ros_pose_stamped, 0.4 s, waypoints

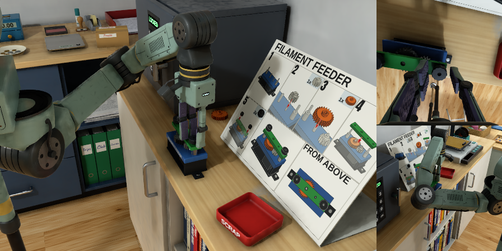R 583 -41 961, 0 0 -100, 25 -97 1, 38. Base. Camera 343 -724 1405, 27 82 -50, 95 -31 0
pose: {position: {x: 0.5834, y: -0.0406, z: 0.9612}, orientation: {x: 0.992, y: 0.125, z: 0.001, w: 0.003}}
gripper: {position: 0.0377}
base: {forward: 0.0000, left: 0.0000, turn_left: 0.000}

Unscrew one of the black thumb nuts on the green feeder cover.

pose: {position: {x: 0.5831, y: -0.0415, z: 0.9612}, orientation: {x: 0.999, y: 0.051, z: 0.000, w: 0.002}}
